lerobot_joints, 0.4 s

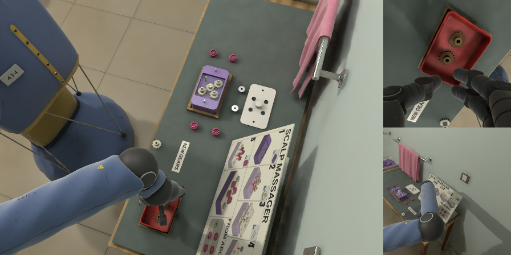R joints 121 31 -119 106 -69 31 -53, 717 -134 83, -15 8 -99, -81 -58 7, 16, tips 0 -20 177, 15 19 178, -15 18 178. Torso joints 480. Camera 942 -239 1114, -23 30 -93, 87 48 -5
{"j1.pos": 121.2, "j2.pos": 31.3, "j3.pos": -119.4, "j4.pos": 105.7, "j5.pos": -69.2, "j6.pos": 31.4, "j7.pos": -53.2, "grip.pos": 11, "thumb_x.pos": 0.0, "thumb_y.pos": -20.2, "thumb_z.pos": 176.8, "index_x.pos": 15.2, "index_y.pos": 18.6, "index_z.pos": 178.4, "middle_x.pos": -15.2, "middle_y.pos": 18.1, "middle_z.pos": 178.0, "t1.pos": 480.0}

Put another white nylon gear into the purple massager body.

{"j1.pos": 120.5, "j2.pos": 29.7, "j3.pos": -115.8, "j4.pos": 110.6, "j5.pos": -68.0, "j6.pos": 30.0, "j7.pos": -44.4, "grip.pos": 11, "thumb_x.pos": 0.0, "thumb_y.pos": -20.3, "thumb_z.pos": 176.7, "index_x.pos": 15.2, "index_y.pos": 18.4, "index_z.pos": 178.4, "middle_x.pos": -15.2, "middle_y.pos": 18.2, "middle_z.pos": 177.9, "t1.pos": 482.0}
